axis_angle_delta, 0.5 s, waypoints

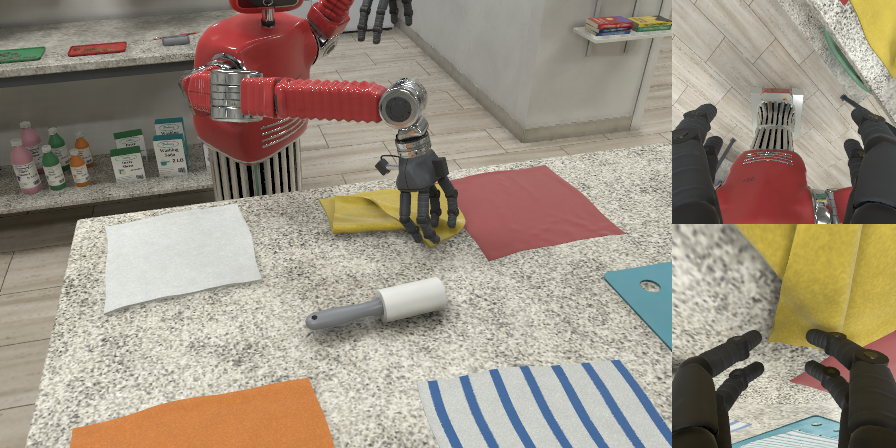R 753 -388 915, 32 -2 -95, 6 100 0, 42, tips 19 -29 146, 18 29 147, -18 30 147, -18 -30 147. L 468 -58 1153, 0 0 -100, 0 -100 0, 126, tips 18 74 147, 18 -74 147, -18 -74 147, -18 74 147. Camera 1117 -1266 1549, -46 70 -55, 84 54 -2

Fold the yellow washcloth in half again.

right position: 0.5 0.4 -1.7; rotation: 0.00 0.30 -0.95 5.2; gripper: 4.0; thumb: 0.0 0.1 0.0; index: 0.0 -0.2 0.0; middle: 0.0 -0.3 0.0; ring: 0.0 0.3 0.0
left position: 0.0 0.0 0.0
